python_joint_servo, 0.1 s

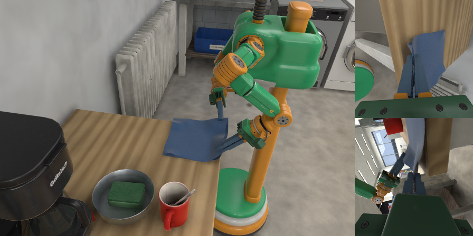R joints 25 7 -89 100 -126 15 -103, 141 240 881, -14 97 -18, -24 -20 -95, 3. L joints 123 64 93 117 92 99 -91, 130 412 885, 70 1 -71, 71 1 70, 3. Torso joints 770. Camera 145 1094 1516, 15 -78 -60, -98 -20 1
right.servo_j([0.442, 0.122, -1.556, 1.752, -2.201, 0.266, -1.803])
right.gripper.move(0.003)
left.servo_j([2.142, 1.123, 1.628, 2.035, 1.603, 1.727, -1.580])
left.gripper.move(0.003)
torso.move(0.770)

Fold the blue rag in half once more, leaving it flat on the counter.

right.servo_j([0.475, 0.126, -1.585, 1.731, -2.053, 0.187, -1.765])
right.gripper.move(0.001)
left.servo_j([2.126, 1.039, 1.606, 2.078, 1.599, 1.717, -1.541])
left.gripper.move(0.000)
